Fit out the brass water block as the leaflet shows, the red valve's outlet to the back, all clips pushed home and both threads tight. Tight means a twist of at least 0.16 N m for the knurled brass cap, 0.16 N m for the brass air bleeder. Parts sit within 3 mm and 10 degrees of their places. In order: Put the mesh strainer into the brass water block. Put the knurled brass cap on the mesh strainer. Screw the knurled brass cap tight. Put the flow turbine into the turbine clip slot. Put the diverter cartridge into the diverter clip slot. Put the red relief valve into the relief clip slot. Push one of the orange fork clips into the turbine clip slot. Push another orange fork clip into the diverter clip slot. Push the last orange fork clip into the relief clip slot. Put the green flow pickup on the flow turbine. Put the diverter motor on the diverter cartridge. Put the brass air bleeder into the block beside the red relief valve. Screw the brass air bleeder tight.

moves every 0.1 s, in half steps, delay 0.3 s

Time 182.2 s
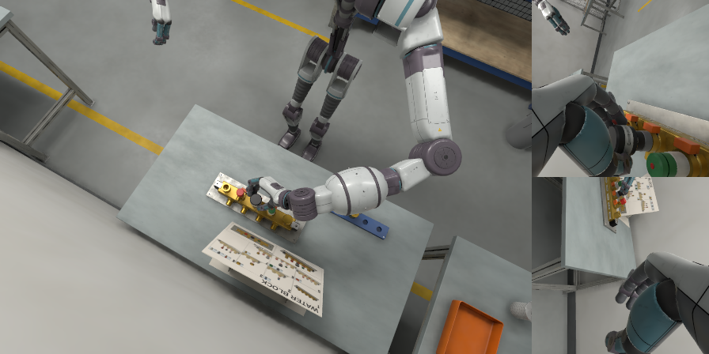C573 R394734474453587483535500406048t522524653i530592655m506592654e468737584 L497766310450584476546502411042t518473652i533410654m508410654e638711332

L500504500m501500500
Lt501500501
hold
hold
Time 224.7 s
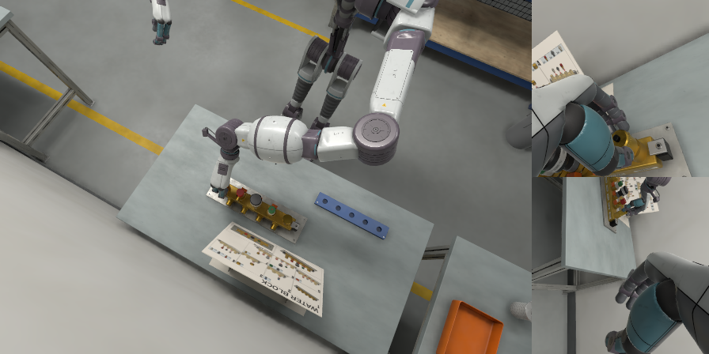C573 R394735474453587483535500406048t522524653i530592655m506592654e468737584 L465769326502600500534500594024t523465653i534422654m508420654e578677331

L502498496502576502500e530462494
L500498496502558502500
L500498494504548502500t499474491
L500498494504546502500e504488500
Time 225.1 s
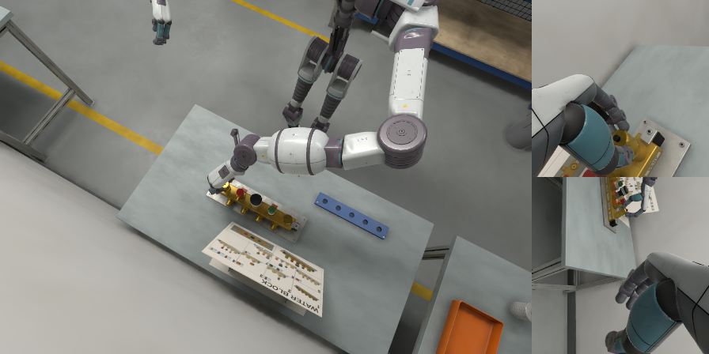C573 R394735474453587483535500406048t522524653i530592655m506592654e468737584 L465769327502600499587499550024t523465653i533422654m509420655e592671327

L500498494502544502500t499475492i499511497m499513495
L498498494500544500500
L498496494502544500500e514562495
L498496494502544500500t498476492i498510497e520588497
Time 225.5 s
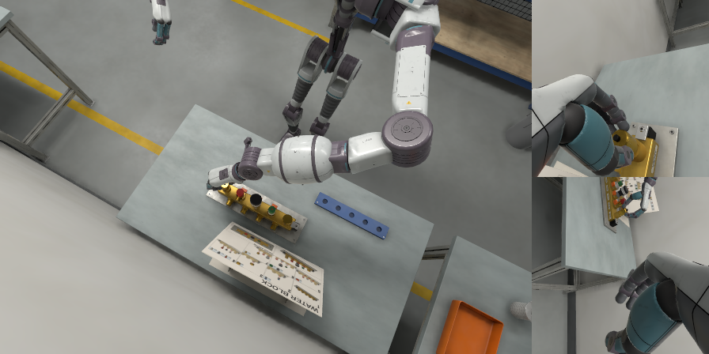C573 R394735474453587483535500406048t522524653i530592655m506592654e468737584 L465769327501600500599499515024t523465653i533422654m509420655e594667327

L498496494502546502500e514598501
L496496494502554502500t498477493i498509497m500512496e497606510
L496496494502564500500e475610521
L496498494502572500500
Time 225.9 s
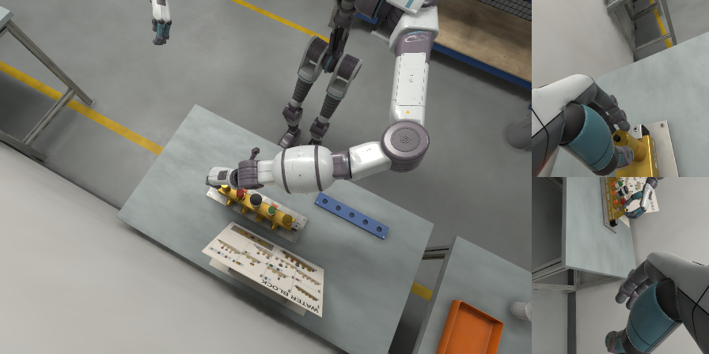C573 R394735474453587483535500406048t522524653i530592655m506592654e468737584 L465769327501600499598499482024t523465653i534422654m508420655e597678326

L496498496500580500500t497477493m500512495
L496498496500590500500t497478493
L496498496500596498500
L494498498500600498500e361484553
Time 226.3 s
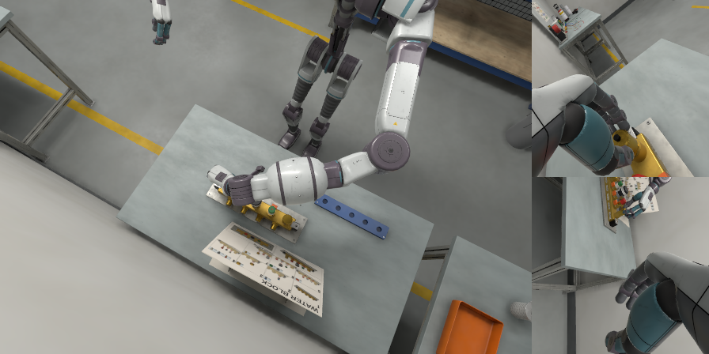C573 R394734474453587483535500406048t522524653i530592655m506592654e468737584 L465769326500600500578500438024t523465653i534421655m509420655e593699330

L494498500500604498500
L494498500498604496500t497477493i498511497m499514495
L496498500498604496500
L496498502496604496500
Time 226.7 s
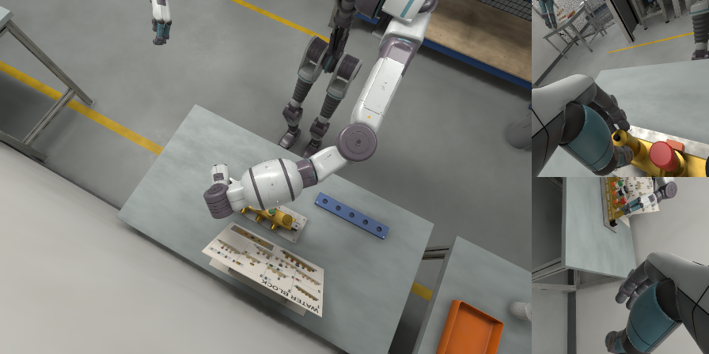C573 R394734474453587483535501406048t522524653i530592655m506592654e467737584 L465769326498600500518501402024t522464653i534421655m509419655e570700338

L498498502496604498500e410472567
L500498502496604498500
L500498500498576496500t491478493i498512496m500511495
L500498500498534496500t488479493m501510496
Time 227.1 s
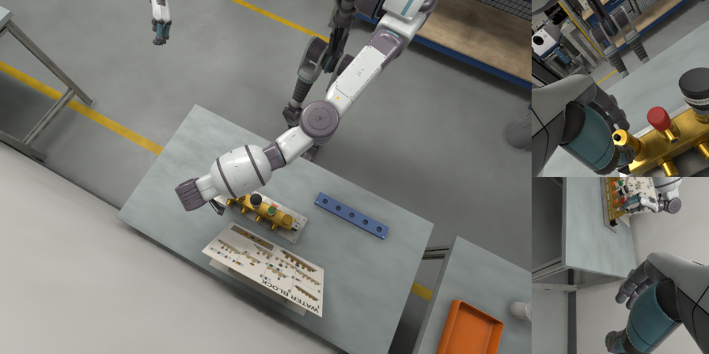C573 R394735474453587483535501406048t522524653i530592655m506592654e468737584 L465769326499600501445500417023t527464653i534420655m508421655e544696353

L500500500500496500500t485480493m501508496
Lt486480493i499509497m501510496
hold
hold
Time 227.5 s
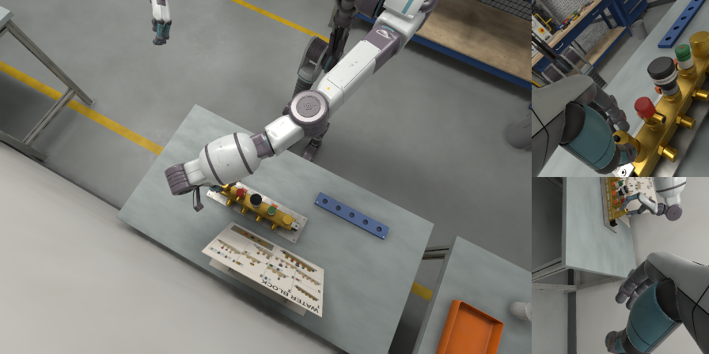C573 R394735474453587483535501406048t522524653i530592655m506592654e468737584 L465769325500600501416500446022t529463653i534422654m508421655e536693359

hold
Lt493485496i499506499m500509497
L498498504t496494499i500502500m500504499
L498496504t500501500i500500499m499500500
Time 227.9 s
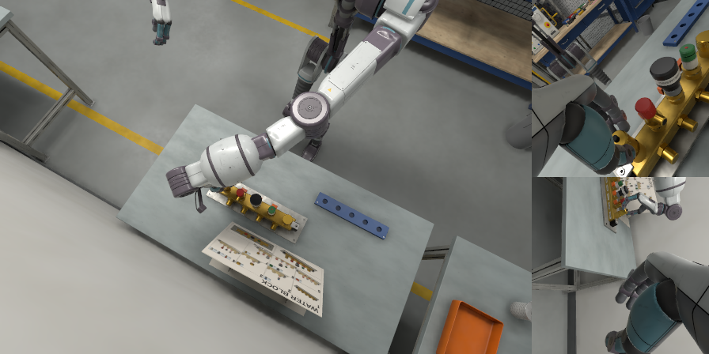C573 R394735474453587483535501406048t522524653i530592655m506592654e468737584 L465769325499600501419500442022t526464653i534423654m509420655e537693359

Li500499500m500499500
L496496504t499500500
L498494504t499500500i500499500m501499500
Lt499502499i499498499m500498499
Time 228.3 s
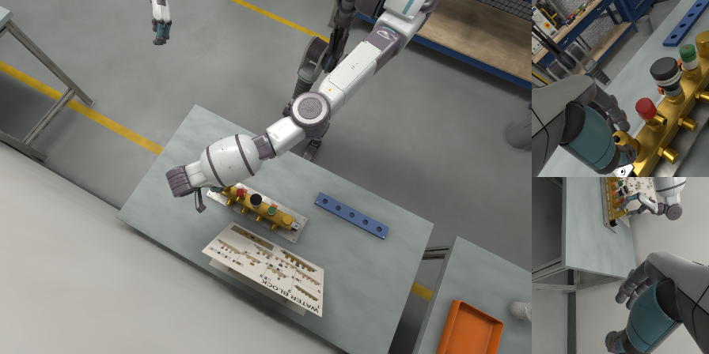C573 R394735474453587483535501406048t522524653i530592655m506592654e468737584 L465769325499600501418500442025t528465654i534422654m508419655e537693359

Lt497506499i499493499m500494499
Lt495507499i499491500
Lt495505500
L500496500t497502500i500497501
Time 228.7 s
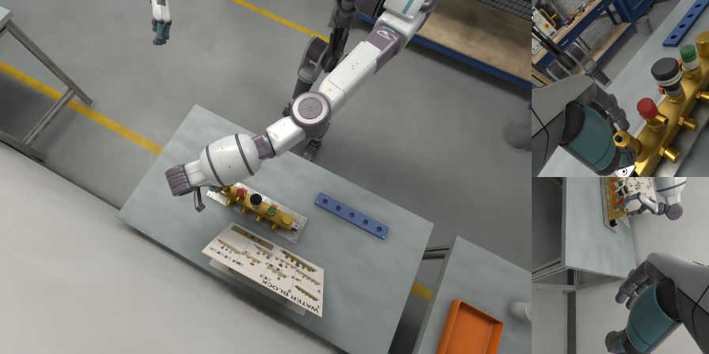C573 R394735474453587483535500406048t522524653i530592655m506592654e468737584 L465768326499600501418500443029t527468653i534419654m509417655e537693358

L500480500t499503500i500496500m500496500
L502462498500498502500t499506500i500494500m501493500e513472485
L512456497502494502500t499509500i500491500m501490500e530468468
L528460495504486502500t500511500i500490500m500489500e553474451
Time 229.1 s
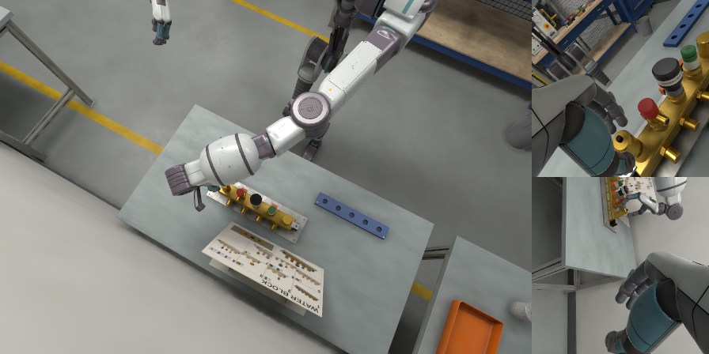C573 R394735474453587483535500406048t522524653i530592655m506592654e468737584 L465768326499600501418500443042t522474653i534411654m509412654e537693358

L554470495508476506500t500511500i500489500m500489500e592482425
L577468490512466509500e631484411
L595470487513458513500e653496412
L601484491515456513500e664512423
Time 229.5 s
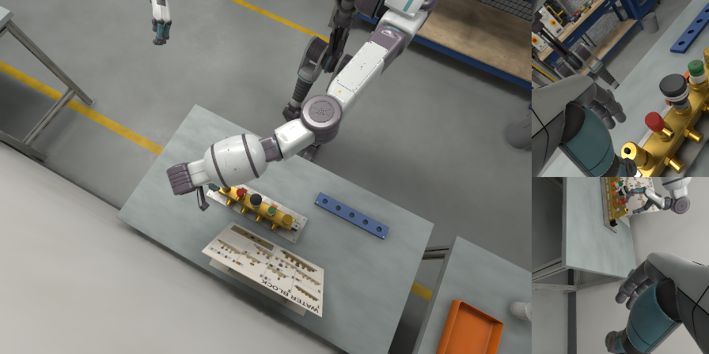C573 R394735475454587483535500406048t522524653i530592655m506592654e468737584 L468759326498600502423499437063t521484653i534400654m509400654e544687352

L601480491513454515500e670512435
L600486493513452515500e675516451
L604486493511452517500e682516466
L608488494509452517500e685514480
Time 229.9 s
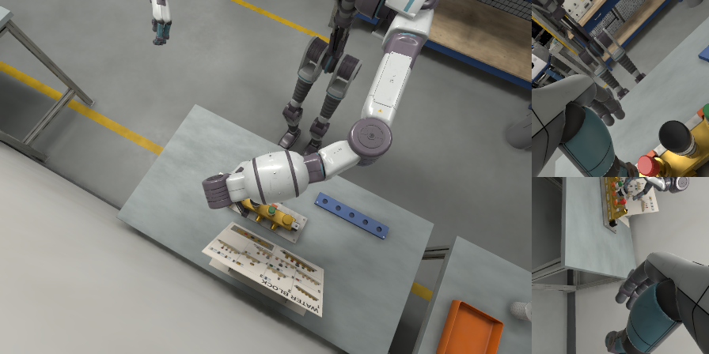C573 R394734474453587483535500406048t522524653i530592655m506592654e468737584 L488754324487599507445498417074t521489653i534394654m509394654e575685333

L610490494509450519500e690522496
L614494494507450520500e694526512
L614494494505448520500e695516528
L614494496503448520500e690504544
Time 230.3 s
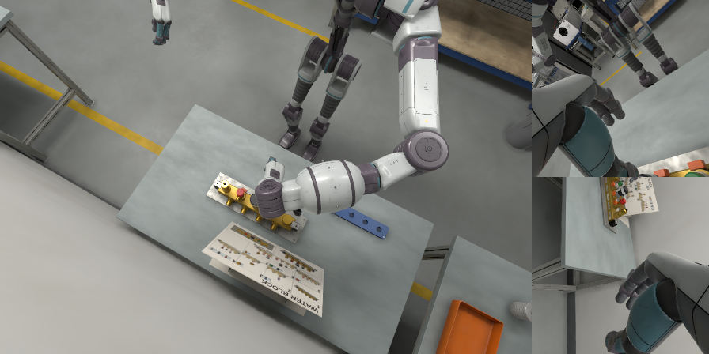C573 R394735474453587483535500406048t522524653i530592655m506592654e468737584 L509751323473596504478498402075t521489653i534394654m509394654e613688325

L610494496501450520500e679494558
L602498497499454518500e661488565
L586502499497462516500
L562510499497472510500
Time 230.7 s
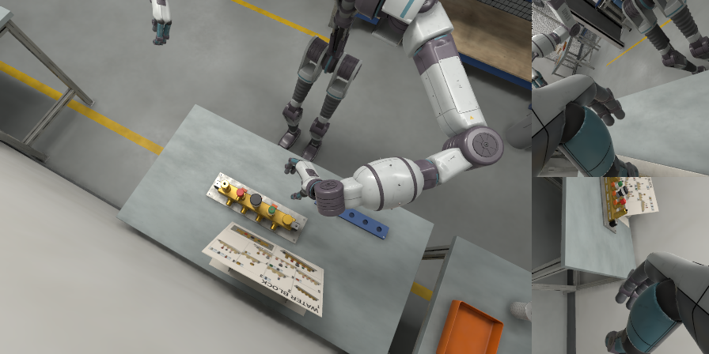C573 R394735474453587483535500406048t522524653i530592655m506592654e468737584 L532749322460591492517499401075t521489653i534394654m509394654e654690331

L536510498500482506500
L514506497
hold
hold
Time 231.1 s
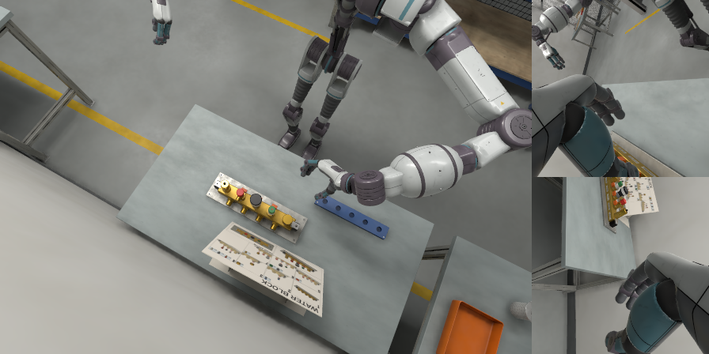C573 R395734475453587483535500406048t522524653i530592655m506592654e468737584 L548750321456587479541499409075t521489653i534394654m509394654e681688343

hold
hold
hold
hold
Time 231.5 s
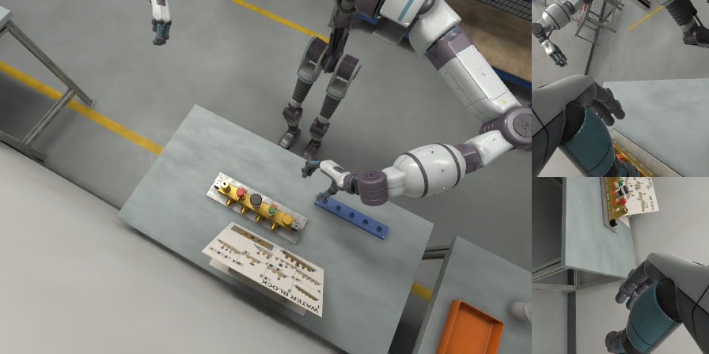C573 R394735474453587483535500406048t522524653i530592655m506592654e468737584 L549750321455587479543500410075t521489653i534394654m509394654e684688345

L502500500
hold
hold
hold
hold
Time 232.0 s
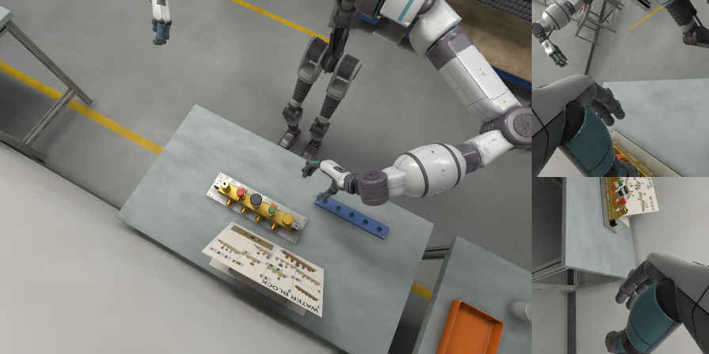C573 R394735474453587483535500406048t522524653i530592655m506592654e468737584 L549750321455587479543500410075t521489653i534394654m509394654e684688345

hold
hold
hold
hold
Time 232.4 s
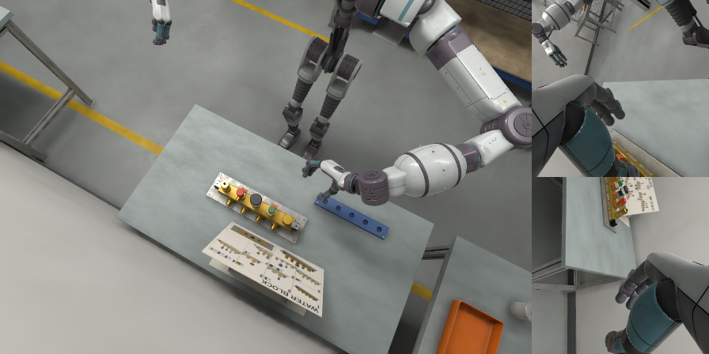C573 R394735474453587483535500406048t522524653i530592655m506592654e468737584 L549750321455587479543500410075t521489653i534394654m509394654e684688345

hold
hold
